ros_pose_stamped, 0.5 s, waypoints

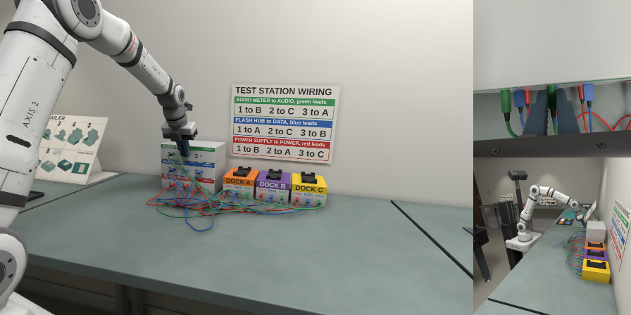R 690 105 156, 43 7 -90, 18 -98 1, 10. Base. Camera -42 -416 324, 90 39 -20, 40 -92 4
pose: {position: {x: 0.6900, y: 0.1051, z: 0.1562}, orientation: {x: -0.971, y: -0.087, z: -0.224, w: 0.017}}
gripper: {position: 0.0095}
base: {forward: 0.0000, left: 0.0000, turn_left: 0.000}

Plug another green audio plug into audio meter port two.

pose: {position: {x: 0.6890, y: 0.1048, z: 0.1552}, orientation: {x: -0.971, y: -0.087, z: -0.221, w: 0.020}}
gripper: {position: 0.0205}
base: {forward: -0.0002, left: 0.0000, turn_left: 0.000}
